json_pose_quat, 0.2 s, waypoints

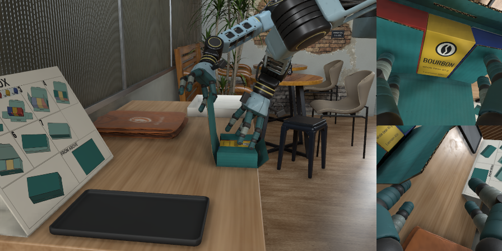R 569 -59 155, 19 74 -65, 62 43 66, 74, tips 19 -44 132, 19 46 131, -19 46 131, -19 -46 131. L 430 21 60, 43 13 -89, -29 96 0, 112, tips 17 66 131, 19 -66 131, -19 -66 131, -19 65 131. Base. Camera 430 1025 354, 14 -96 -25, -99 -15 -1
{"right": {"position": [0.569, -0.059, 0.155], "rotation": [0.056, -0.340, -0.842, -0.414], "gripper": 0.074, "thumb": [0.019, -0.044, 0.132], "index": [0.019, 0.046, 0.131], "middle": [-0.019, 0.046, 0.131], "ring": [-0.019, -0.046, 0.131]}, "left": {"position": [0.430, 0.021, 0.060], "rotation": [0.229, -0.145, 0.962, 0.032], "gripper": 0.112, "thumb": [0.017, 0.066, 0.131], "index": [0.019, -0.066, 0.131], "middle": [-0.019, -0.066, 0.131], "ring": [-0.019, 0.065, 0.131]}, "base": [0.000, 0.000, 0.000]}

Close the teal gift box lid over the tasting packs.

{"right": {"position": [0.520, -0.030, 0.133], "rotation": [0.176, -0.523, -0.806, -0.214], "gripper": 0.076, "thumb": [0.018, -0.045, 0.131], "ring": [-0.019, -0.047, 0.131]}, "left": {"position": [0.421, 0.020, 0.063], "rotation": [0.390, -0.131, 0.910, 0.056], "gripper": 0.099, "thumb": [0.018, 0.064, 0.132], "index": [0.019, -0.062, 0.133], "ring": [-0.019, 0.066, 0.131]}, "base": [0.000, -0.001, 0.000]}
